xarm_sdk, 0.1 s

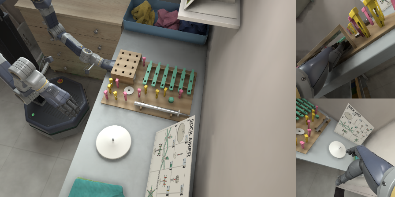R 554 -261 1023, 0 0 -100, 100 0 0, 96, tips 15 -12 123, 21 106 124, 4 106 125, -13 107 122, -28 104 102. L 575 148 746, 54 9 -84, -83 -15 -54, 30, tips 55 -104 75, 26 -143 97, 5 -153 102, -17 -145 97, -40 -121 88. Base. Camera 1053 -562 1893, -19 48 -86, 91 41 3
right.set_servo_cartesian([554.4, -260.9, 1022.7, -179.9, 0.0, 90.0])
right.set_gripper_position(850)
right.move_thumb(14.9, -11.9, 123.1)
right.move_index(21.1, 105.6, 124.2)
right.move_middle(3.9, 106.2, 125.3)
right.move_ring(-12.6, 106.7, 121.6)
right.move_little(-28.2, 104.3, 102.2)
left.set_servo_cartesian([575.1, 148.1, 746.3, -147.0, -0.2, -80.0])
left.set_gripper_position(263)
left.move_thumb(55.3, -103.8, 74.6)
left.move_index(26.4, -143.5, 96.9)
left.move_middle(4.6, -153.4, 101.9)
left.move_ring(-17.4, -145.1, 97.4)
left.move_little(-39.6, -121.0, 87.8)
base.move(0.0, 0.0, 0.0)

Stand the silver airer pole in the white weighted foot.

left.set_servo_cartesian([575.8, 149.0, 743.8, -147.1, -0.2, -80.0])
left.set_gripper_position(264)
left.move_thumb(56.1, -103.5, 74.1)
left.move_index(26.5, -143.4, 97.0)
left.move_middle(4.8, -153.0, 102.2)
left.move_ring(-17.3, -144.4, 97.0)
left.move_little(-40.1, -122.8, 85.4)
